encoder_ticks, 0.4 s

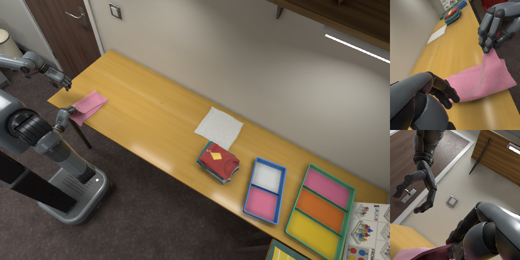R joints -3 36 -77 106 -97 -67 114, 335 15 920, 81 18 -56, 55 12 83, 0, tips 15 39 124, 24 52 125, 6 50 125, -13 47 121. L joints 27 84 -54 133 78 -36 -16, 428 175 938, 0 0 -100, -38 92 0, 50, tips 17 -14 123, 27 -80 125, 6 -80 125, -16 -80 121. Torso joints 741. Base. Camera -48 -911 2115, 48 16 -86, 48 -87 11
2015,2463,1170,3250,942,1280,3340,0,15,39,124,24,52,125,6,50,125,-13,47,121,2360,3004,1436,3559,2935,1633,1865,50,17,-14,123,27,-80,125,6,-80,125,-16,-80,121,741,0,0,2048

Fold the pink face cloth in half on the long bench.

2009,2491,1161,3215,917,1260,3406,0,23,79,102,22,25,112,6,38,118,-12,48,121,2360,3004,1436,3559,2935,1633,1864,50,17,-13,123,27,-81,125,6,-81,125,-16,-80,121,741,0,0,2048
